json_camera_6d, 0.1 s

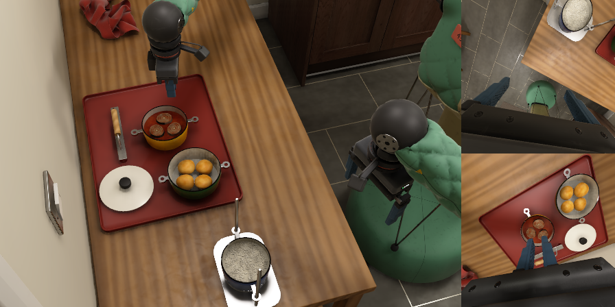R -146 -159 1299, 0 59 80, 2 80 -59, 15. L 269 80 1013, 0 59 81, -52 -69 51, 110. Camera 1153, 0 -59 -81
{"right": {"position": [-0.146, -0.159, 1.299], "rotation": [1.000, -0.017, 0.016, 0.023, 0.804, -0.595], "gripper": 0.015}, "left": {"position": [0.269, 0.080, 1.013], "rotation": [-0.855, 0.419, -0.305, -0.518, -0.690, 0.506], "gripper": 0.110}}

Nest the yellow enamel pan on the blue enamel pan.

{"right": {"position": [-0.169, -0.170, 1.336], "rotation": [0.985, -0.138, 0.102, 0.171, 0.797, -0.579], "gripper": 0.015}, "left": {"position": [0.268, 0.080, 1.013], "rotation": [-0.855, 0.419, -0.304, -0.518, -0.690, 0.505], "gripper": 0.110}}
